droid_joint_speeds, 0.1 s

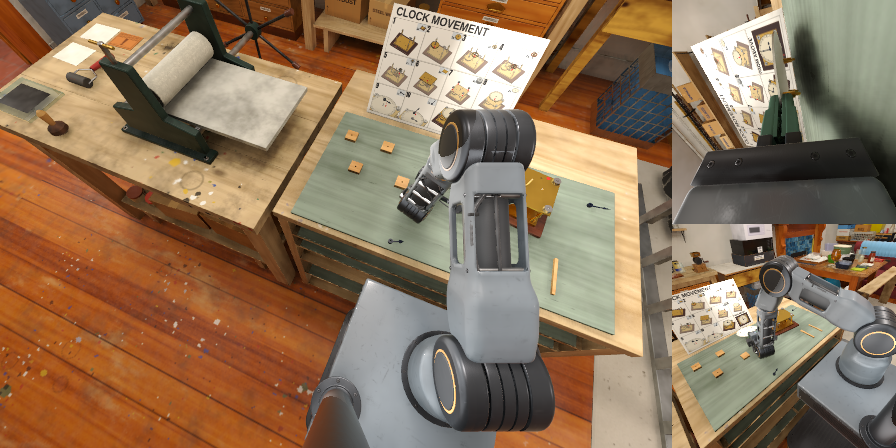R joints -23 59 111 -141 71 84, 589 104 54, 95 -24 -19, -19 5 -98, 2. Torso joints 522. Base. Camera -3 191 729, 40 17 -90, 39 -92 0

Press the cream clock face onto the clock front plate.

[0.00, -0.05, 0.03, 0.00, -0.01, -0.01, 1.00, 0.000, 0.000, 0.000, 0.00]
